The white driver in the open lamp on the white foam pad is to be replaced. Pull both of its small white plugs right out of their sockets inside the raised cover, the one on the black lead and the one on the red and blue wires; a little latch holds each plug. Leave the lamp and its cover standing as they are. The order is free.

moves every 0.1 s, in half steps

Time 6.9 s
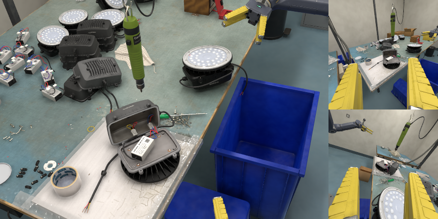C543 R551677537443510418419474553110e668679564 L496662346455512589589497545110e598695295

hold
Le507488488
Le516470471
Le521456461
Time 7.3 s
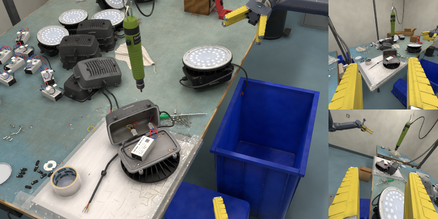C543 R551677537443510418419474553110e668679564 L496662346456512589589497545110e600692292

Le521450459
Le519450461
Le516448463
Le514448465
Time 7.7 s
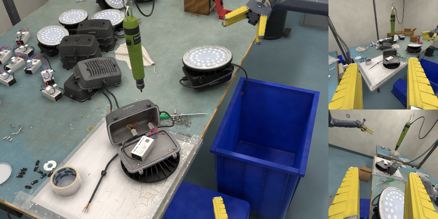C543 R551677537443510418419474553110e668679564 L496662346456512589589497545110e604681284

Le512446467
Le510446469
Re502492506 Le505460478
Re505476514
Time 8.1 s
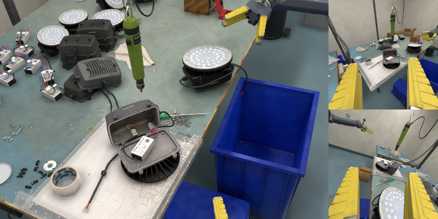C543 R551677537443510418419474553110e668678564 L496662346456512589589497545110e605670278

Re507464522
Re507462522
Re505462520
Re503460520
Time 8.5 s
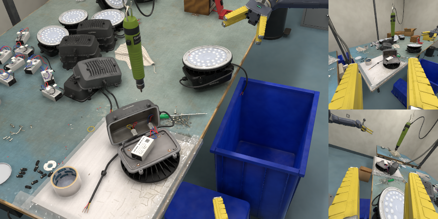C543 R551677537443510418419474553110e669671569 L496662346456512589589497545110e605670278

R498500500500500500460e501462518 L500502502500500500490
R477514482498512498460e500490504 L488518525e488496499
R450532461494526494460e497524488 L474540556502498502500e472508504
R437542450490534493500e493542478 L467554576504494502500e465530516
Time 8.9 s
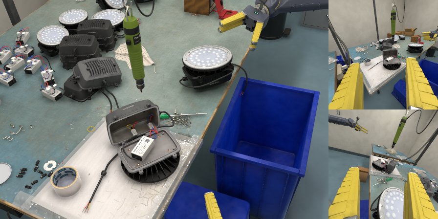C543 R544682531434510425425478563103e669669570 L492667354455511589589497546100e602671278

R437538454490536493460e494544476 L469554580506492502500
R443534456490538493460e491538477 L471552580506488500500
R445532456488538493460 L471554580506484498500
R449530459489538491464 L473552582506482498500
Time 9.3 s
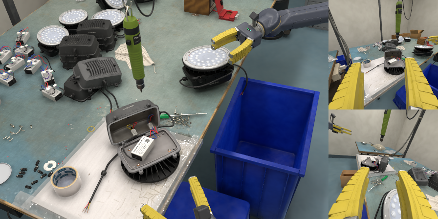C543 R532689522418509444443487581070e666676565 L486679372447507585584495553100e596680284

R448528461491538491500 L473552582504480496500
R454522463493534491500 L473546576502480494500
R462520465493530491500 L477538569500482494500
R466518470495528490500 L482532565498484494500e388402471
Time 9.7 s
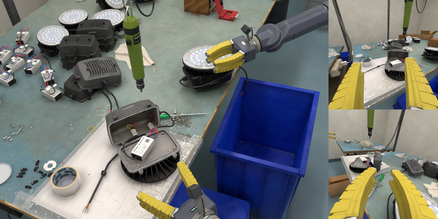C543 R522694515407512464464496593036e658673566 L481688388436507577576491564100e584678285

R466520470495526490500 L482532565496484494500e363386483
R466520470497526488500 L480534567493484491500e363412509
R470520470497526488500 L480530565491484491500e380444530
R474516472497524488500 L480528557489486489500e405472538
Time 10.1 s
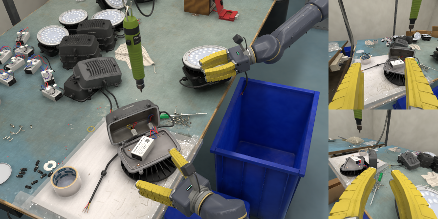C543 R515698508403518482482501598036e643664566 L476694402429514569568490573100e557661286

R476518472497522488500 L483524553489488489500e431500542
R474514472499520488500 L484522555489490489500e449526547
R474516468499522486500 L482522559487490487500e456542553
R474514468499522486500 L482522563485490485500e460552562
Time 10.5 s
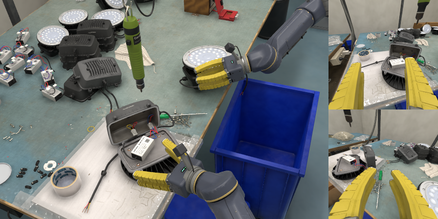C543 R510702502404527496497504600036e631664560 L473699414425526561561492579100e545666297

R472516464499524486500 L481522569483488483500e463568576
R466516462499528482500 L479526581481488479500e466586598
R463516455499532480500 L480526589479488477500e458582618
R463516454499532478500 L482524587479488477500e452562623
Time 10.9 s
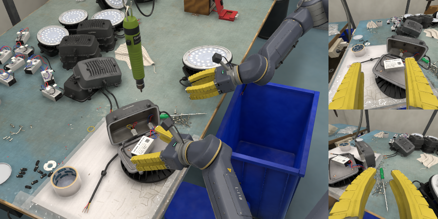C543 R503705494409539515518503598036e617667549 L468705432425544549552495585100e538683317

R467516452497532478500 L485520575479488479500
R467512454497534480500 L488516561481488483500
R469510456499534480500 L491508544487492489500
R471508456499532478500 L497504522
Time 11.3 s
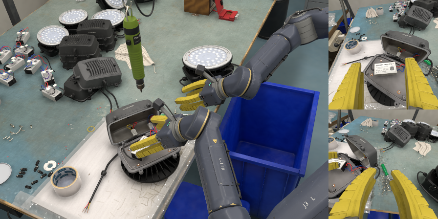C543 R496708484423553535541500591036e602673529 L466707444427557538546500589100e530691339

R475506458497532478500
R479508461497532480500
R484508469499526484500
R493504484499514492500
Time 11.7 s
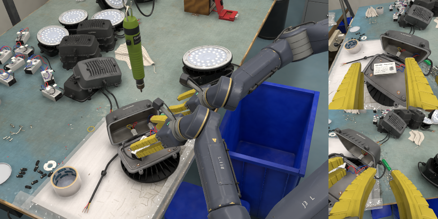C543 R492710477439563548557494582036e591675509 L466708444427557538546500589100e530691340

hold
hold
hold
hold
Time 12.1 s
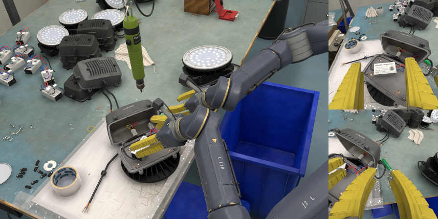C543 R492710477439563548558495581036e591675507 L466708444427557538546500589100e530691339

L494520504
L488542505
L486546507
L488536505
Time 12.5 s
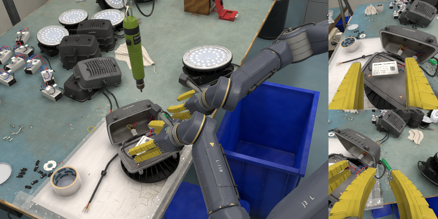C543 R492710477439563548558495581036e591675507 L463715445427557538546500589100e531693340

L492528505
L494522504
L496512502
hold
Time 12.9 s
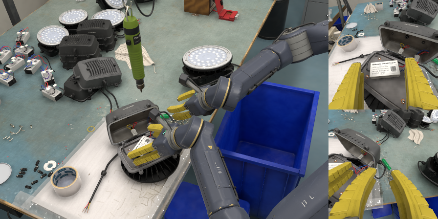C543 R492710477439563548558495581036e591675507 L462719445427557538546500589100e531694341

hold
L500500500500500500460
L500500500500500500460
L500500500500500500460
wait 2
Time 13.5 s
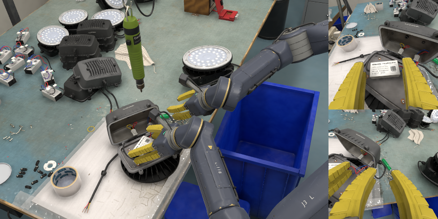C543 R492710477439563548558495581036e591675507 L462719446427557538546500589085e531694341

L500500500500500500464
hold
hold
hold
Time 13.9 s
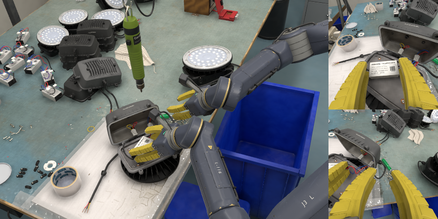C543 R492710477439563548558495581036e591675507 L462719446427557538546500589077e531694341

hold
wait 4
L500500498500502500500
L502498494500510500500
L505494490500520500500
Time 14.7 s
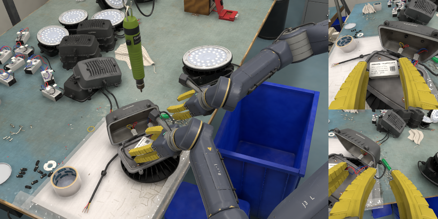C543 R492710477439563548558495581036e591675507 L463719445429557541550500586077e531692339

L505492488500528500500
L505492488500530500500
L507492488500528498500e489454455
L507492488500524500500e490460463
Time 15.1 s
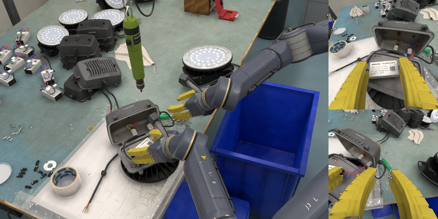C543 R492710477439563548558495581036e591675508 L464717442439557554566500575077e528683329

L503494492500516500500
hold
L500498500
hold
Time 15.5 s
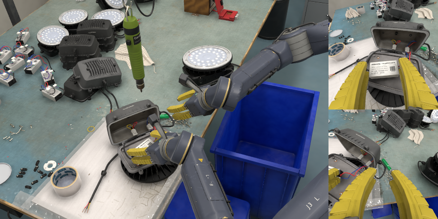C543 R492710477439563548558495581036e591675507 L464717442441557557570500571077e527679326

hold
R488502499500504500536 L500502498500506500500
R474504498500508500500 L502502496500512500500
R468504496502510500500 L500502494500514500500
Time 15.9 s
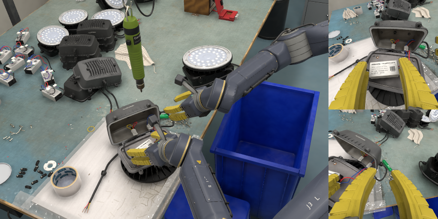C543 R488710477441563550561495579036e589674504 L464717441444557560574500568077e526677325

R472504498502510500500 L502500494500514500500
R474504498500508500500 L502500496
R476504498500506500500
R484502499
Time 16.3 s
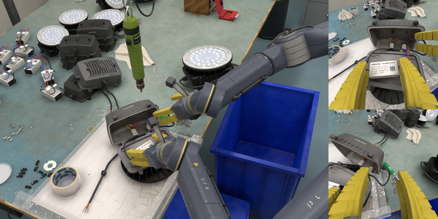C543 R483711476444563554566494575073e585671497 L464718441447557563577500564077e526674323

hold
R500500500500500502500
hold
hold
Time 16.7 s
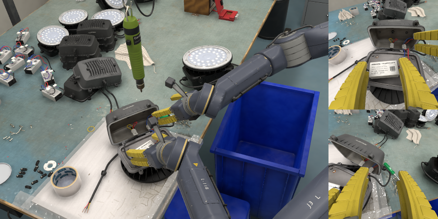C543 R482711476443562554566494575073e585671496 L464717441447557563577500564077e525674323

R485512513500500500505
R470526524502502502500 L500500500
R464532530
R466530528502502502500
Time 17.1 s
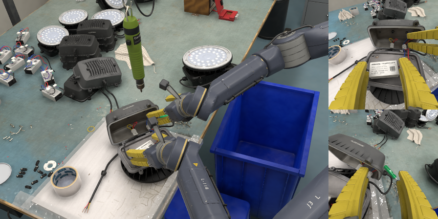C543 R476716481444561556567494574078e583669493 L464718441447557563577500564077e525674323

R472524528
R478520525500500502500
R486516523
R491512521
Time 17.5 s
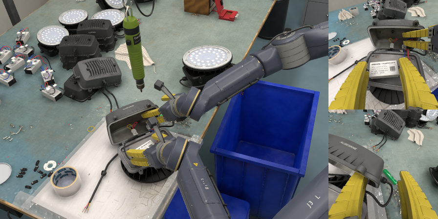C543 R472720486444560556567494574079e582668491 L464718441447557563577500564077e525674323

R493510518
R493508514
R496508506
R498508502
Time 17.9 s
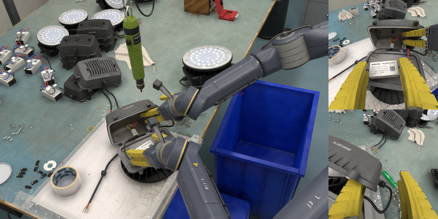C543 R471722489443561556567495574079e581667490 L464718441447557563577500564077e525674323

R500510500
R500510498 L500500502500498500500
R502510498 L500500502500496500500
R502508500 L500500502500494500500
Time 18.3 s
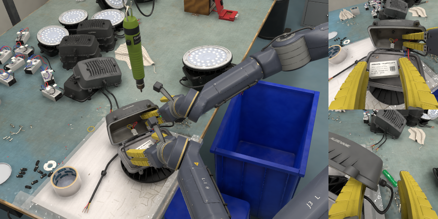C543 R471724489443560556567495574079e581668489 L464718441446557562575500566077e526675324

R500510500 L500500502500494500500
R500510498 L500500502500496500500
R500510496
R502508500
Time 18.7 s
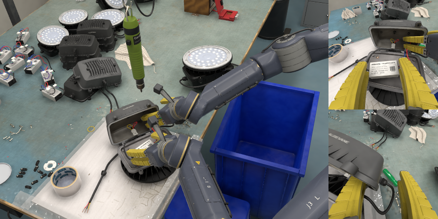C543 R471726488443560556567495574079e582669488 L464718441445557560574500568077e526676325

R500506500
hold
hold
hold
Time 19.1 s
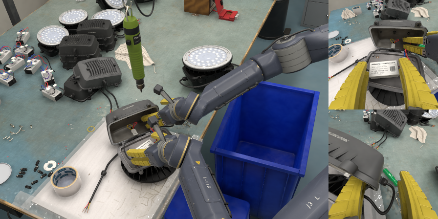C543 R471727488443560556567495574079e582669488 L464718441445557560574500567077e526676325

hold
R502494500500502498500
R506490500500504498500 L502498498500504500500
R508490501500506498500
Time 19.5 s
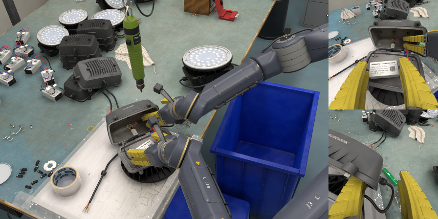C543 R472725488445561557569494573079e581669488 L464717441446557561575500566077e526676324

R510496503500506498500 L500498496500504500500
R510498503500504498500 L500500498500506500500
R508498503500504498500 L500500498500506500500
R504498502
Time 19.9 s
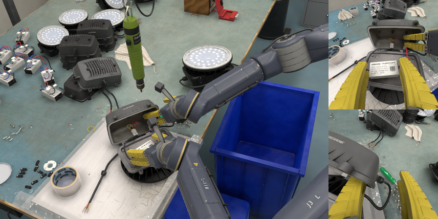C543 R474725489448562559571493570079e582669488 L464718441448557563577500564077e525674323

L500498498
hold
hold
hold
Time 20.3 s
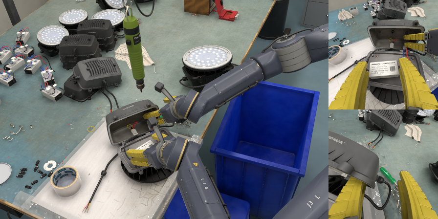C543 R474725489448562559571493570079e582669488 L464718441448557563577500564077e525673323

hold
R500498502 L500500500500502500500
R500494502 L500500498500504500500
R498496504 L500498496500506500500
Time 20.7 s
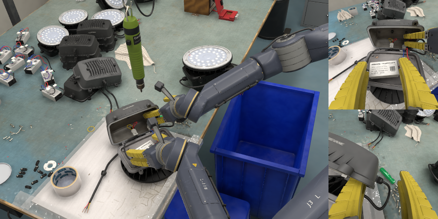C543 R474724489448562559571493570079e582669488 L464718440448557564578500563077e525673323

R498500504
R500506502 L500500498500504500500
R502508500
R502510500
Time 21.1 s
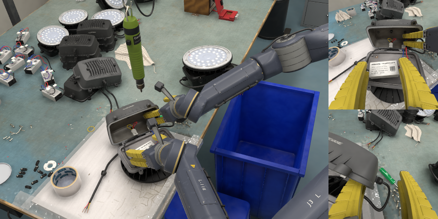C543 R474725490448562559571493570079e582669488 L464718440450557565579500561077e525671322

R502510500
R502510500
R502510498 L500500500500500500500
R502512498
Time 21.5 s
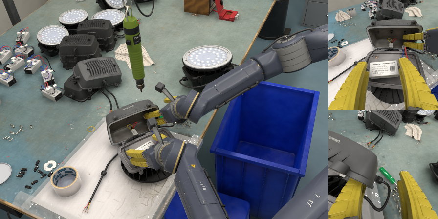C543 R474726490447562558571494570078e582670489 L464718440450557565579500561077e525671322

hold
R502510498502500498500
hold
hold
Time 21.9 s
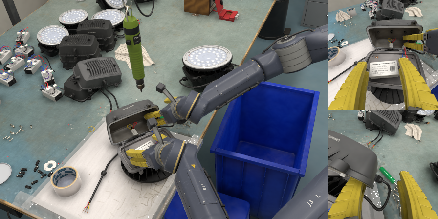C543 R474726490447561559571495570078e582670489 L464718440450557565579500561077e525672322

hold
L504498494500516500500
L509498489500532500500
L507496482500538498500
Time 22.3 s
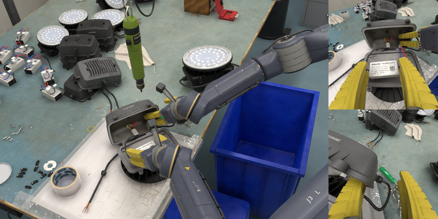C543 R474726489447561558571495570079e582670489 L465717440459557571587500550077e523666321

L507496480498538498500
R500510502 L503496480498526500500
L499494490
R500498500
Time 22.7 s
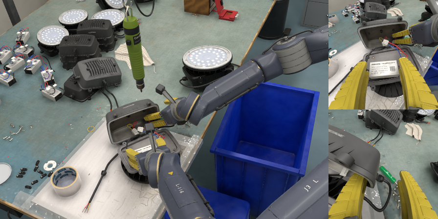C543 R474727490448562559571493570079e582670488 L465717438469556577593500537077e519654319

hold
hold
hold
hold
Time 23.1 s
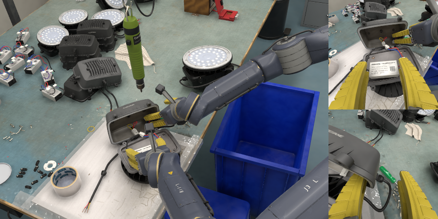C543 R474727489448562559571493570079e582670487 L465717438469557576593500537077e518654319

hold
hold
hold
hold
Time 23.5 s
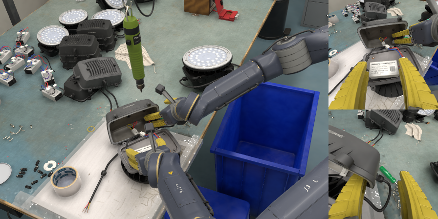C543 R474727489448562559571493570079e582670487 L465717438469557576593500537077e518654319

hold
hold
hold
hold
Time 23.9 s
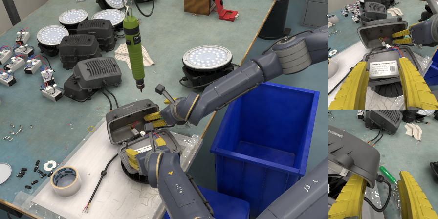C543 R474727489448562559571493570079e582670487 L465717438469557576593500537077e518654319

hold
hold
hold
hold
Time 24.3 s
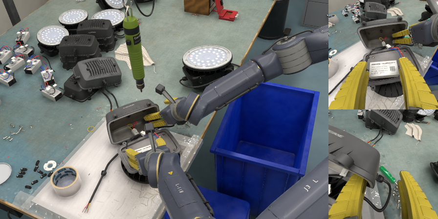C543 R474727489448562559571493570079e582670487 L465717437469557576593500537077e518654319

hold
hold
hold
hold
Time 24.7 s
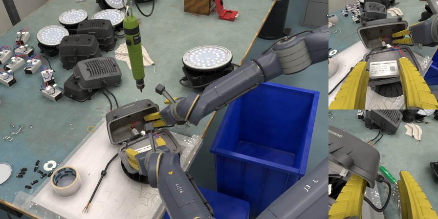C543 R474727490448562559571493570079e582670487 L465717437469557576593500537077e518654319

hold
R500492498
R500482494
R505474484
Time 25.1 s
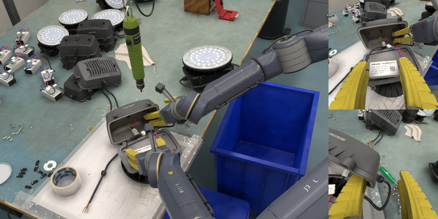C543 R474725489448562559571493570079e582670488 L465717437469557576593500537077e518654319

R510472471e497494508
R511468457498498502500
R508460444496498502500
R504460438494498504500
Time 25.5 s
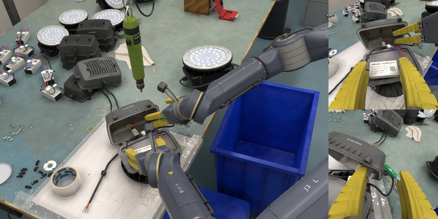C543 R476717479446562557570496571079e582669489 L465717437469557576593500537077e518654319

R500458434492496505509
R498462436488494507500
R494466435485492509500
R484476439485486515500
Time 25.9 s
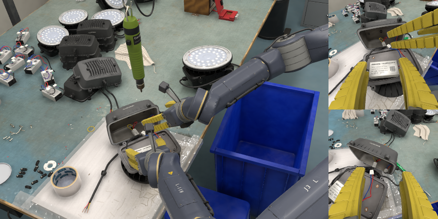C543 R475709465439564548566507575088e581668487 L465717437469557576593500537077e518654319

R475486448485480519500
R470502470484476523500
R465516486486474523500
R462524500490472523500
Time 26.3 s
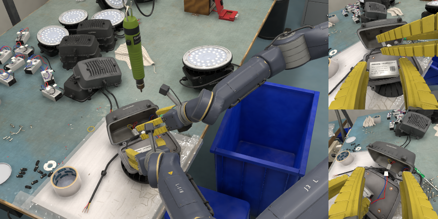C543 R468710459423556530550524583088e582669492 L465717437469557576593500537077e518654319

R460526503490470523500
R461526508493468522500
R461522510495468522500
R462516506495468522500
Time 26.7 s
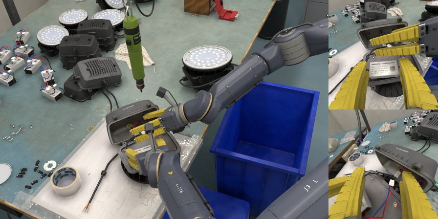C543 R460715460411544510527534590088e584669498 L465717437469557576593500537077e518654319

R462512502497468520500
R464508500497470518500
R468504498497474516500
R476506504499484508500
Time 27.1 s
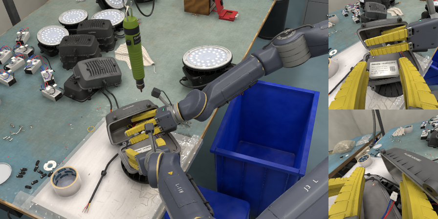C543 R453717459406534492506538592088e584670496 L465717437469557576593500537077e518654319

R480508507
R484506507
R488506507
R494504504
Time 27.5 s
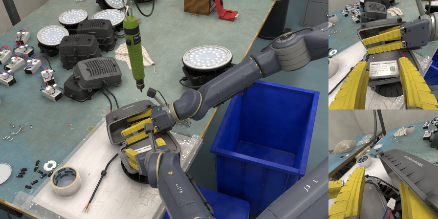C543 R449718461406533490503538592088e582669491 L465717437469557576593500537077e518654319

hold
hold
hold
R498506500
R498510500
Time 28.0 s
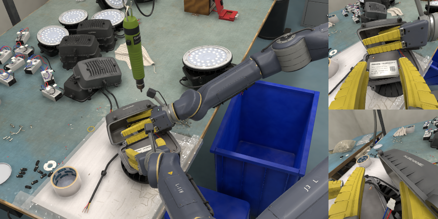C543 R449719461406533490503538592088e582670490 L465717437469557576593500537077e518654319

R500510500
R500508500
R500508500
R500508500
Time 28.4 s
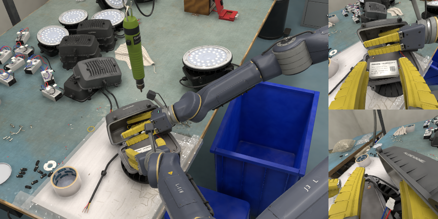C543 R449720461406533490503538593088e583671488 L465717437469557576593500537077e518654319

R500508500
R500508500
hold
hold
